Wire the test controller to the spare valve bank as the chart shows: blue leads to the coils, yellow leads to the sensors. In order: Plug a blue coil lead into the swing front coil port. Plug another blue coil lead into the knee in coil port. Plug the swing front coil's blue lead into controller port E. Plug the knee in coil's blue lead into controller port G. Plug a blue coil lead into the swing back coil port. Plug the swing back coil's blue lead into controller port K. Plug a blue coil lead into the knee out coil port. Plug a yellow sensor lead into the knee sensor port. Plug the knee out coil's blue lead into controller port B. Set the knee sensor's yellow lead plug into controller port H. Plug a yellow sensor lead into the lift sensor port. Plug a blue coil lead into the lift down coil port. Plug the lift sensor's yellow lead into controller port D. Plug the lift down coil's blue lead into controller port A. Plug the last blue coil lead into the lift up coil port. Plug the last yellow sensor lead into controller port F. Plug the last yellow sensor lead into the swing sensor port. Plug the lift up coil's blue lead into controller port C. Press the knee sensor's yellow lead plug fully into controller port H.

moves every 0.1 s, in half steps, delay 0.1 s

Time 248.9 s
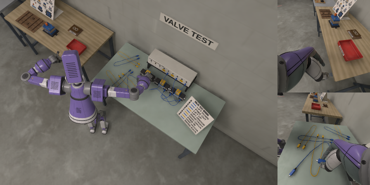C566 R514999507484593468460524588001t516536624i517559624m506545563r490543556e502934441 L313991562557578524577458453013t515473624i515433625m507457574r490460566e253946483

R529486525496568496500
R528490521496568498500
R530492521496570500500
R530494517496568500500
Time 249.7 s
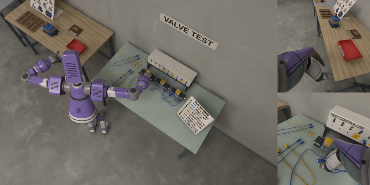C566 R526999516462592490551530580001t517536624i517559624m506545563r490543556e501928438 L313991562557578524577458453013t515473624i515433625m507457574r490460566e253946483

R532504503504568502500
R534508500504568502500
R534510500506568499500
R536514496508568497500
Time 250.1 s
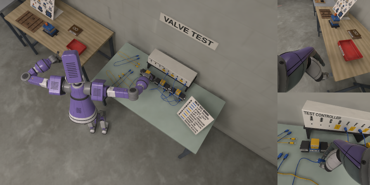C566 R533999517461591511583530547001t517536624i517559624m506545563r490543556e500926437 L313991562557578524577458453013t515473624i515433625m507457574r490460566e253946483

R536516494508568497500
R535518490508568497500
R535522488509568493500
R535526484509568491500
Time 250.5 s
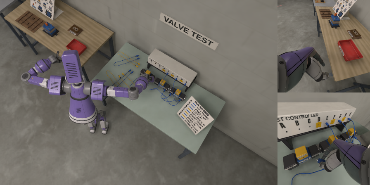C566 R541999517473591533596527503001t517536624i517559624m506545563r490543556e500925439 L313991562557578524577458453013t515473624i515433625m507457574r490460566e253946483

R537532484509566489500
R538540482509566487500
R538546482506564485500
R536554482506558483500
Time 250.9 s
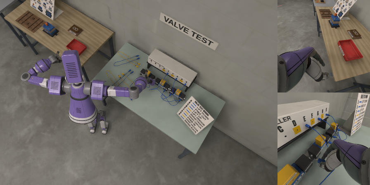C566 R549999514499589545589521460001t517536624i517559624m506545563r490543556e502930443 L313991562557578524577458453013t515473624i515433625m506457574r490460566e253946483

R535560486504550483500
R525554491501534490500
R514542499501518494500
R504534502
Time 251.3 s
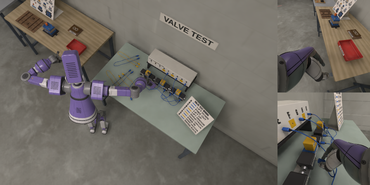C566 R557999511523587544572515432001t517536624i517559624m506545563r490543556e503942449 L313991562557578524577458453013t515473624i515433625m507457574r490460566e253946483

R500534504500502500500
R500528504
R500522504t501518493
R500516502
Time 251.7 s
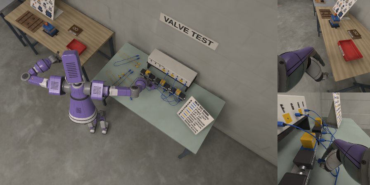C566 R558999512525586544570515430001t517536624i517559624m506545563r490543556e503947452 L313991562557578524577458453013t515473624i515433625m507457574r490460566e253946483

R502510500
hold
R500502500
hold
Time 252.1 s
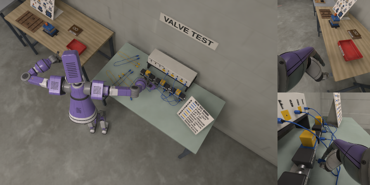C566 R558999512525586544570515430001t517536624i517559624m506545563r490543556e503949453 L313991562557578524577458453013t515473624i515433625m507457574r490460566e253946483

hold
hold
hold
hold
R502498500496492502500
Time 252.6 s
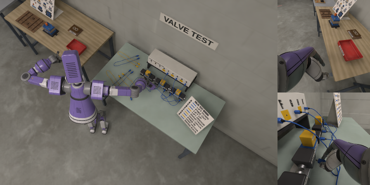C566 R558999512525586544570515430001t517536624i517559624m506545563r490543556e503949453 L313991562557578524577458453013t515473624i515433625m507457574r490460566e253946483

R504498502492484505500
R506498503492486505500
R504498504494492505500
R505498506498496502500
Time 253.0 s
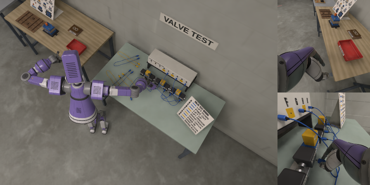C566 R558999512520589542575514435001t517536624i517559624m506545563r490543556e503948453 L313991562557578524577458453013t515473624i515433625m507457574r490460566e253946483

R503500506
R505502508
R505502508
R505500508t502518493i502481492
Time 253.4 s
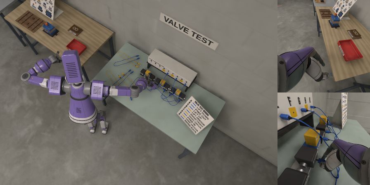C566 R559999513518589541576514437001t517536623i517559624m506545563r490543556e503949454 L313991562557578524577458453013t515473624i515433625m507457574r490460566e253946483

R503498506
hold
hold
hold
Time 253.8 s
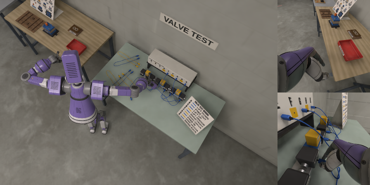C566 R560999514518589541576514437001t516536623i516559624m507545562r490543556e503950454 L313991561557578524577458453013t515473624i515433625m507457574r490460566e253946483

R503502506500502500500t503524490i504476489
R503502508500504500500t503525489i505475488
R503500510500504500500
R501500514502504500500i503474488
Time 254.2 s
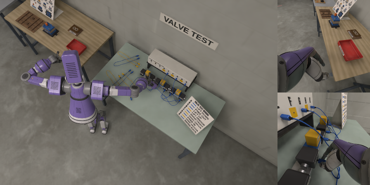C566 R560999514519589541575514435001t516537623i518559624m507545562r490543556e502950455 L313991561557578524577458453013t515473624i515433625m507457574r490460566e253946483

R501502514502504500500t505525489
R504502516502504500500
R506502517
R506500517
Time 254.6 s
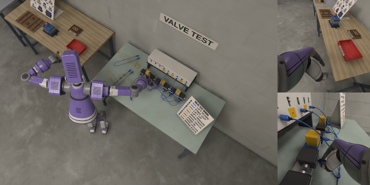C566 R560999515520589540573514433000t514537623i516560624m507545562r490543556e502952456 L313991561557578524577458453013t515473624i515433625m507457574r490460566e253946483

hold
hold
Rt506523490i505473487
hold
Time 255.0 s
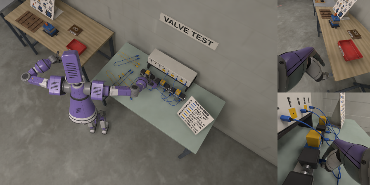C566 R561999515521589540572514432000t514538623i516560625m507545562r490543556e502952456 L313991561557578524577458453013t515473624i515433625m507457574r490460566e253946483

hold
R499502508
R498502502t505518493i504479491
R500502500t502506498i501493498
R502500500t499500500i499500500
R502498500500500500500t499499500i499501500
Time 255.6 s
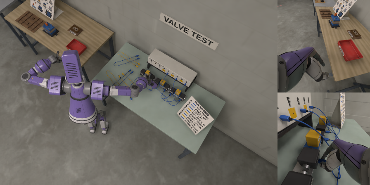C566 R561999515520589540573514433001t515537623i517561625m507545562r490543556e502952456 L313991561557578524577458453013t515473624i515433625m507457574r490460566e253946483

R498494498t499498500i499502500
R489482491500498500500t500498500i500502500
R477466488500492500500t500494500i499504500m500500502r500499501
R451450495498480498500t501493501i500505500m500497504r500499505
